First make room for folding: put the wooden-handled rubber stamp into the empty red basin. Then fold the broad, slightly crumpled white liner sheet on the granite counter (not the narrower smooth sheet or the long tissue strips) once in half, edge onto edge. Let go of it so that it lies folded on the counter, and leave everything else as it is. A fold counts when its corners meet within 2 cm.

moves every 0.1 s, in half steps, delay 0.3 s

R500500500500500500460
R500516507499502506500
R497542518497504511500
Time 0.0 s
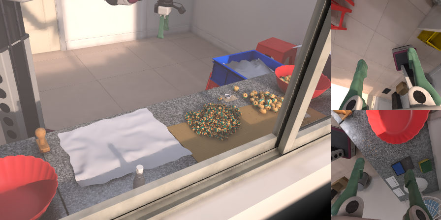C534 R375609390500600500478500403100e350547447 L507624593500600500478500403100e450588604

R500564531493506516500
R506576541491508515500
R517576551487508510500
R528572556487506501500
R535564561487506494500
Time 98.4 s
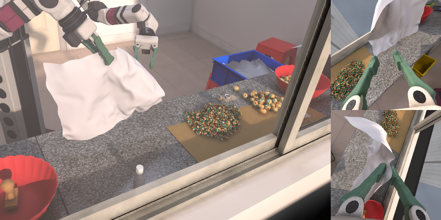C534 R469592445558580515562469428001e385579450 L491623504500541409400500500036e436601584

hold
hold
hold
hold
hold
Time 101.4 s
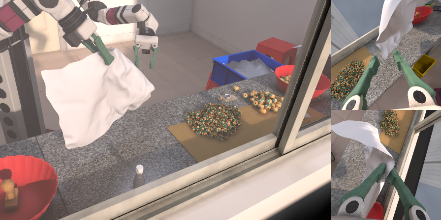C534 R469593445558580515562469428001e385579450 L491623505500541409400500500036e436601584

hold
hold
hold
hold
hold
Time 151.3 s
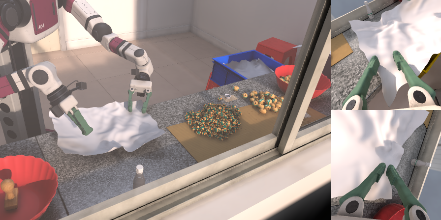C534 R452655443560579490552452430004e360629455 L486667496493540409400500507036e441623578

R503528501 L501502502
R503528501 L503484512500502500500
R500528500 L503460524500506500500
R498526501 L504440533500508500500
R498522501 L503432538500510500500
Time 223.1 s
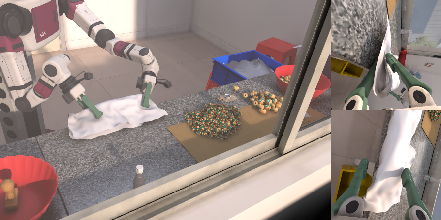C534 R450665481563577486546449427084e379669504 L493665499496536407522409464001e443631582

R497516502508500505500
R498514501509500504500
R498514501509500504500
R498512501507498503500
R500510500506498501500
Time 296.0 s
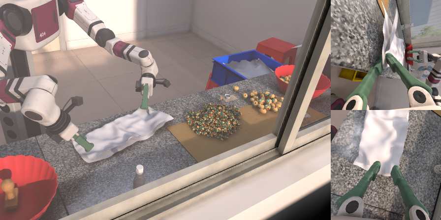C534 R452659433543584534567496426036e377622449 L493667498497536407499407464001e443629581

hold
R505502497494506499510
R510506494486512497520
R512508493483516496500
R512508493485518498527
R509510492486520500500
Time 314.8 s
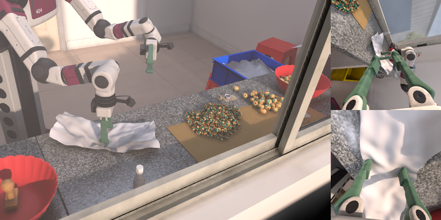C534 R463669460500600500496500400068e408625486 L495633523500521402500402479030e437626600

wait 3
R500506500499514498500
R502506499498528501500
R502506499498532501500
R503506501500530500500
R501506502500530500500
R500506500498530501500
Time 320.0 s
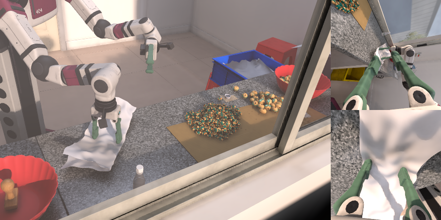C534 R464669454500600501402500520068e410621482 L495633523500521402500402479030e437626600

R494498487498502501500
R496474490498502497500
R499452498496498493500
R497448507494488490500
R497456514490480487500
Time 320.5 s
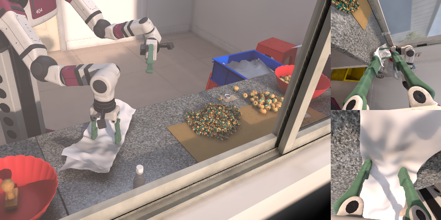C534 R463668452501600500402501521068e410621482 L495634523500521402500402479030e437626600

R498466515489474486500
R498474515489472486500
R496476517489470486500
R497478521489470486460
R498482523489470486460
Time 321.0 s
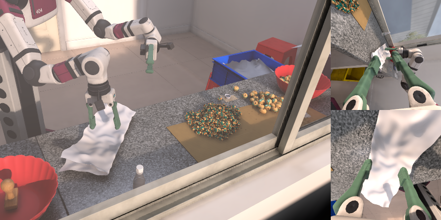C534 R463656455513599492401514504068e403625480 L495633523500521402500402479030e437626600

R498484523490468487460
R498488520490466492500
R499494517491466496463
R499496517491468496500
R498496520491468496500
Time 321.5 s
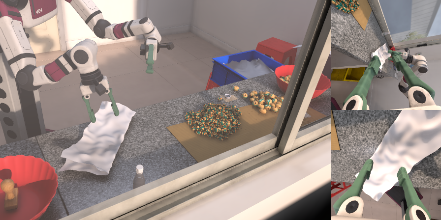C534 R462650461530595488408525470055e396631482 L495633523500521402500402479030e437626600

R499496522491466496500
R499498522491466496500
R498500523491466496500
R497498521491466496500
R497498521491466496500
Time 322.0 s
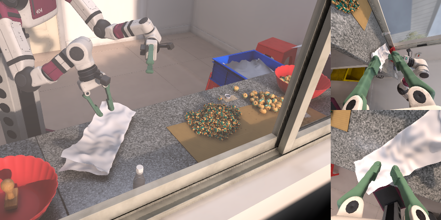C534 R462649467537592490424524440026e393634485 L495633523500521402500402479030e437626600

R499500522491466496500
R499498522489466497500
R498498520489466497500
R498500520491466496500
R498502520492466495500
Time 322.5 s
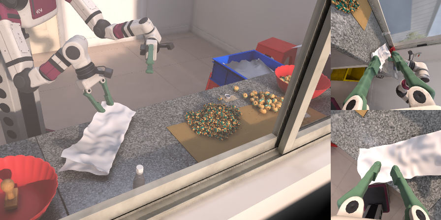C534 R461649472543590494448519416026e391637488 L495633523500521402500402479030e437626600

R499500517494466494500
R499500517494464494500
R497500518494464494500
R499500517494466494500
R498500515495466496500
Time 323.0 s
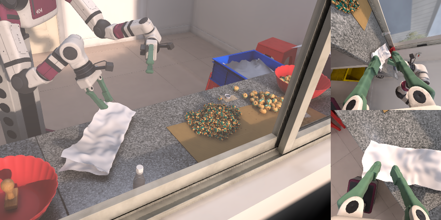C534 R461649478547588502480513403026e387638488 L495633523500521402500402479030e437626600

R498502515497466495500
R498502515496466493500
R498500515494464494500
R498500515494464494500
R500502514494466494500
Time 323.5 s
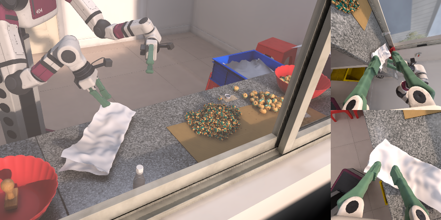C534 R460649482549586514513508401026e383637485 L495634523500521402500402479030e437626600

R498502515496466493500
R497500514497468495500
R497500511496474498500
R500500507496482498500
R500500504499490498500
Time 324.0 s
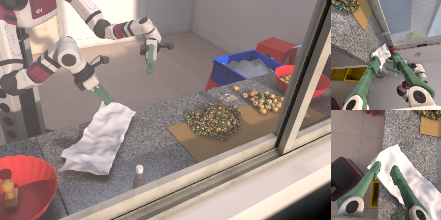C534 R460650486547584526545502411026e382636481 L495634523500521402500402479030e437626600

hold
hold
R500502500500500500497
R500512500502500499500
R501522502503500501496
R501526502503502501500
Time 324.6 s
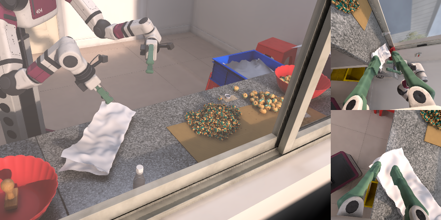C534 R460650487546584529553500415026e382635480 L495633523500521402500402479030e437626600

R502528503504502500500
R504528502504500500497
R503528501503500501496
R501526502504500500500
R501526502504500500500
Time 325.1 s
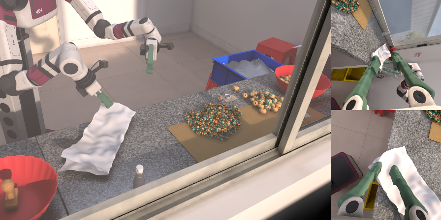C534 R460656488546583531553503415020e380638483 L495634523500521402500402479030e437626600

R501528502
R501528502503500501500
R501526502
R500524500500500500497
R500516500
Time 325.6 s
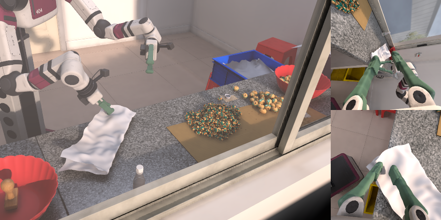C534 R461664488546582534553506415018e379639486 L495633523500521402500402479030e437626600

hold
R498502501500500500496
R500502500501500502492
R500502500501500502505
R500500500500500500506
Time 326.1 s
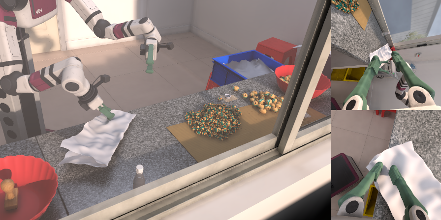C534 R461668488546582535553506415016e379640487 L495633523500521402500402479030e437626600

hold
hold
hold
hold
hold
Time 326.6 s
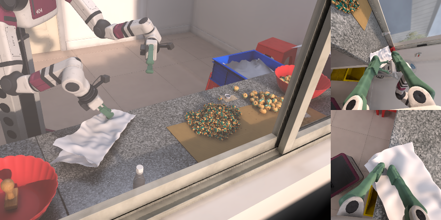C534 R461668488546582535553506416015e379640487 L495633523500521402500402479030e437626600

hold
hold
R500504500490502495503
R500506500481502488504
R498506501477500486500
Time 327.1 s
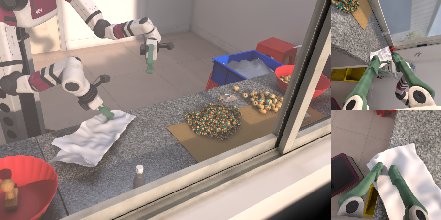C534 R461668488546582535553506416016e379640487 L495633523500521402500402479030e437626600

R500506500477500486505
R500508500478500488500
R500508500478500488500
R502508499477500486500
R502510499477500486503
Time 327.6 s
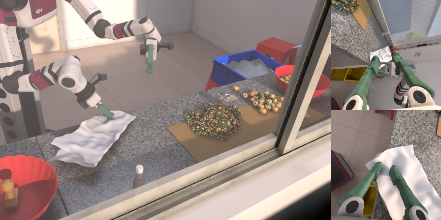C534 R461668488555581520552486416020e376645498 L495633523500521402500402479030e437626600

R501510497479500485500
R501510497479500485500
R501512497478500483500
R501512497479500485504
R502514496479498485500
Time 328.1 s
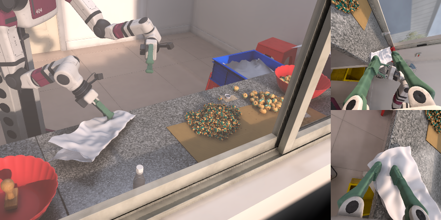C534 R461669489566575505549462421023e371647512 L495633524500521402500402479030e437626600

R504512495479498485500
hold
R504510495494500499500
hold
hold
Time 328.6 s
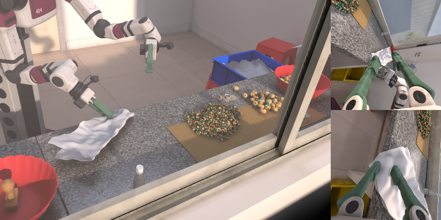C534 R460670489576565493543442431027e367648521 L495633524500520402500402480030e437626600

R502506496
hold
hold
hold
hold
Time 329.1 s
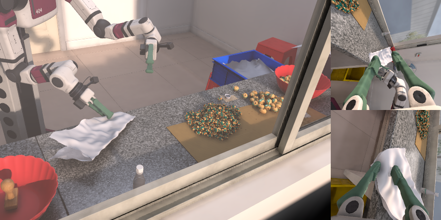C534 R461670489576564491543440432027e367648522 L495633524500521402500402479030e437626600

hold
hold
R502504499511500507500
R500504500523500514500
R500500500528500518500
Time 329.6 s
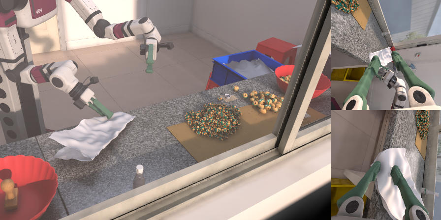C534 R461670489576564491542440432027e367648522 L495633524500521402500402479030e437626600

R500498500528500518497
R501498502526500519500
R499498503526500519500
R498498501526500519500
R500500500526500519500
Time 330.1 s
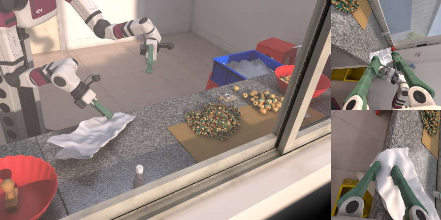C534 R460670489569573504548459423027e370648512 L495633523500521402500402479030e437626600

R500500500529500520500
R498498501529500520500
R498498501527500521500
R498498501526500519500
R499498503528500518500
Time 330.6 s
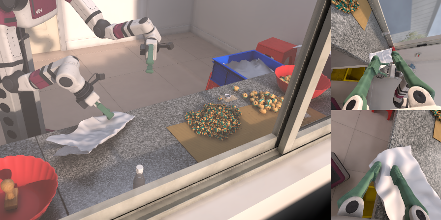C534 R460668489554581524552490415025e376643494 L495633523500521402500402479030e437626600

R498498501525500517500
R500500500516500511500
R500502500
hold
hold
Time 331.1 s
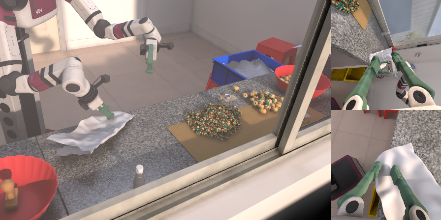C534 R460667489541581542552517416024e380638483 L495633523500521402500402479030e437626600

hold
hold
hold
R499482498
R497462495497500499500
R496452490496498498500
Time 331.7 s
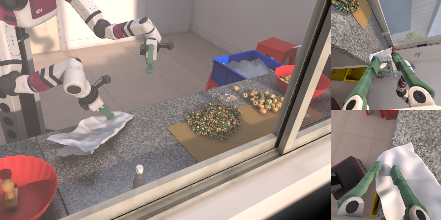C534 R460667489541581543552518416024e380638483 L495633523500521402500402479030e437626600

R497454488496498498540
R498466482489496497540
R496480479482492497540
R498488473476488499540
R497492469470488497534
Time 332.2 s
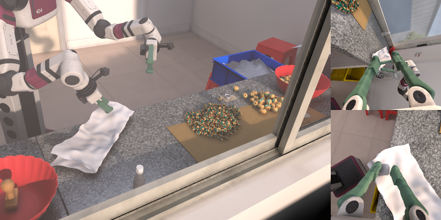C534 R459658487541581541552516416024e380634478 L495633523500521402500402479030e437626600

R498494466467486497500
R497494464468486498500
R498494463468486498500
R497496462468486498500
R497496464468488498500
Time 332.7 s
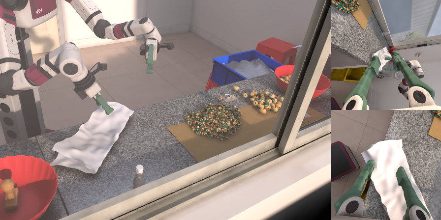C534 R459654478540589523562492422065e383633477 L495633523500521402500402479030e437626600

R498498466468488498500
R498500466473482502500
R498502466479478508500
R498504466482476513500
R497508469487474517500
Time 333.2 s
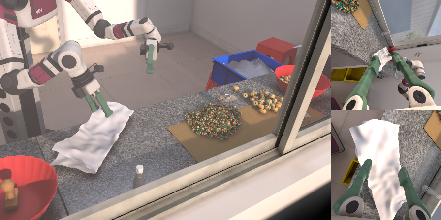C534 R458653468539592502572470437068e385634479 L495633523500521402500402479030e437626600

R498508471490474518500
R498508473490476518500
R499506479491480515500
R500504486492486510500
R500502493496492505500
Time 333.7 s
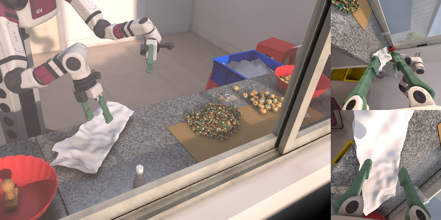C534 R457655459526596497588475460068e391630476 L495634523500521402500402479030e437626600

R499500498
hold
hold
R501512497508500505500
R499524494517500508500
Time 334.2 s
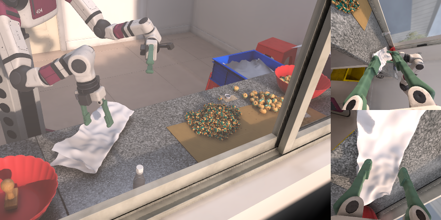C534 R457656457520598495593479470068e393629477 L495634523500521402500402479030e437626600

R499532491525498513500
R498536489527498516500
R497530492522498512500
R498520497516498507500
R499514498508500505500
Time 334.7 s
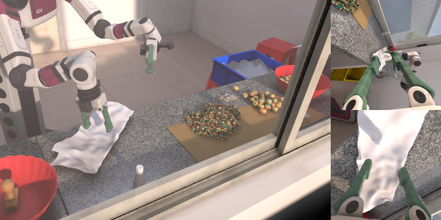C534 R457661455512599509595491469068e397624473 L495633523500521402500402479030e437626600

R499516498
R500516500
R498516501
R500510500
R500504500
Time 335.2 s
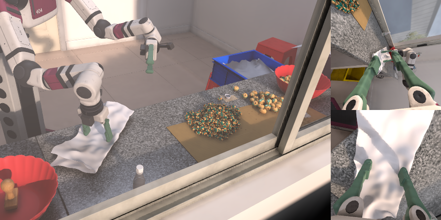C534 R457667454506598520595500469068e400622473 L495633523500521402500402479030e437626600

hold
hold
hold
hold
R498504501502502499500
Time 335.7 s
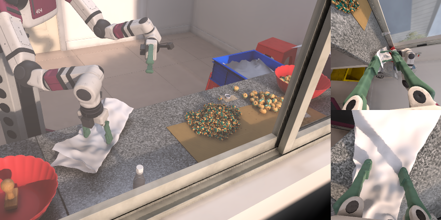C534 R457669454506598519595500469068e399622474 L495633523500521402500402479030e437626600

R490504504503512498500
R481504507504522500500
R476504508504528500500
R475504509506528499500
R475504509506528499500
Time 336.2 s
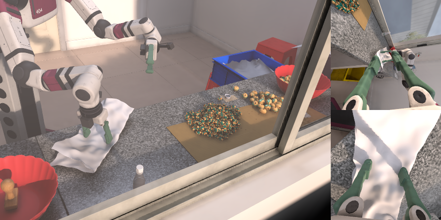C534 R456669455509598520593499463068e396624473 L495634523500521402500402479030e437626600

R475504509505528497500
R475504509505526497500
R475504509506526499500
R475504509505526497500
R475504509507524496500
